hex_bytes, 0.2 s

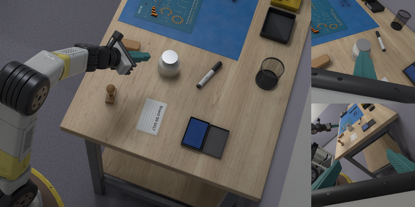R 2 1404 71, 23 40 89, 83 40 -39, 110. L 47 1484 891, 70 60 39, 50 -2 -87, 0. Camera 1647, 5 90 44, 100 -5 0

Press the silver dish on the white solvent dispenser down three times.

80080080080080080000080584E9278567AB7F5FFF
